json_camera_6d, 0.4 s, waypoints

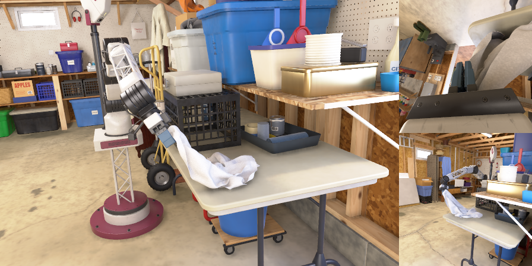R -103 31 1071, 57 82 -5, 5 3 100, 3. Camera 1270, -6 -96 -27
{"arm": {"position": [-0.103, 0.031, 1.071], "rotation": [-0.817, 0.576, 0.025, 0.051, 0.029, 0.998], "gripper": 0.003}}

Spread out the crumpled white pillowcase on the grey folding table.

{"arm": {"position": [-0.051, -0.045, 1.055], "rotation": [-0.836, 0.547, 0.040, 0.143, 0.147, 0.979], "gripper": 0.003}}
